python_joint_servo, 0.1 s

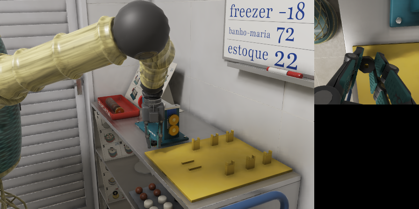R joints 122 49 45 122 98 64 -2, 621 -233 59, 0 -1 -100, 90 -43 0, 23. Torso joints 695. Base. Camera 88 -1170 546, 48 82 -30, 86 -51 -2
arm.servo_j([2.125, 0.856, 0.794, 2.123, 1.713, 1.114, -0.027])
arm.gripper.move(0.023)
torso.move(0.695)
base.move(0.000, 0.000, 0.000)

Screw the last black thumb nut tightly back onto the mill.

arm.servo_j([2.155, 0.871, 0.823, 2.127, 1.749, 1.158, -0.042])
arm.gripper.move(0.014)
torso.move(0.696)
